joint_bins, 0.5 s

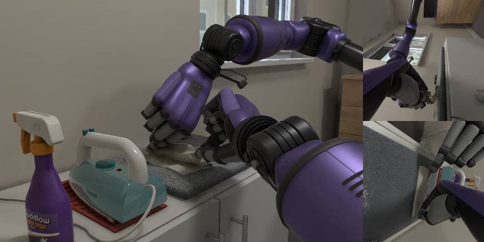R joints -32 132 56 97 94 -50 -51, 967 -445 867, 59 -47 -65, 23 88 -43, 0, tips 26 71 218, 30 92 221, 11 78 110, -18 75 98, -39 73 89. L joints 93 11 -68 89 97 -24 -69, 840 -303 881, 55 -68 -48, 47 73 -50, 0, tips 26 -70 216, 30 -92 217, 11 -79 109, -18 -75 98, -39 -73 89. Torso joints 130. Camera 949 470 1112, -6 -98 -20, -100 7 -1

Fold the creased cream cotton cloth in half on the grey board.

128 129 127 128 127 128 129 0 128 128 128 128 128 128 128 128 128 128 128 128 128 128 128 127 129 128 128 133 130 122 0 128 128 128 128 128 128 128 128 128 128 128 128 128 128 128 129
